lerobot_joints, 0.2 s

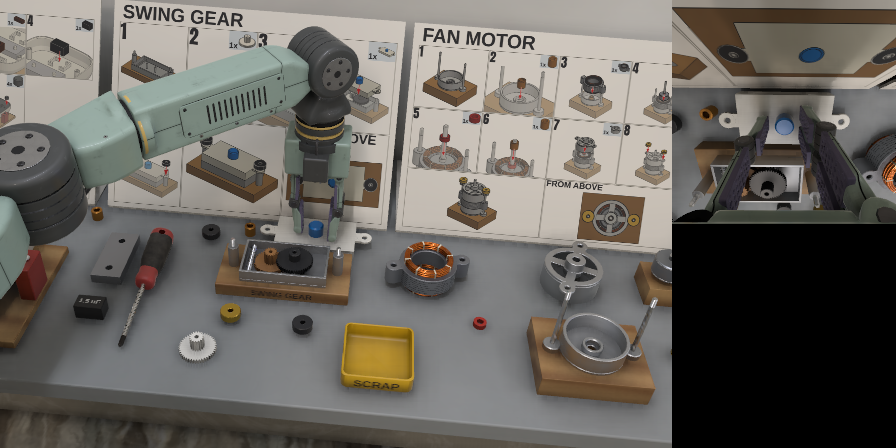R joints 17 98 91 46 84 95 -54, 747 -446 41, 1 0 -100, -18 -98 0, 35. Torso joints 578. Camera -65 -363 686, 78 -11 -62, -10 -99 5
{"j1.pos": 17.5, "j2.pos": 98.4, "j3.pos": 90.7, "j4.pos": 45.9, "j5.pos": 83.7, "j6.pos": 95.2, "j7.pos": -53.5, "grip.pos": 29, "t1.pos": 578.2}

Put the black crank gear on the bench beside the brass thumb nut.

{"j1.pos": 17.7, "j2.pos": 99.7, "j3.pos": 90.0, "j4.pos": 45.3, "j5.pos": 83.3, "j6.pos": 96.6, "j7.pos": -47.1, "grip.pos": 25, "t1.pos": 578.2}
